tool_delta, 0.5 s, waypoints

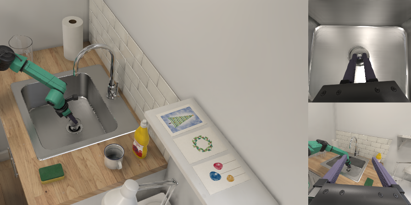R -473 982 814, 64 7 77, 77 -4 -64, 80. L -230 1445 1283, 35 90 25, 58 0 -82, 19. Camera 2261, 9 70 71, 99 -13 0

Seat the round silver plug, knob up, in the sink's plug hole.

R500500500500500500500 L484488545502500496481
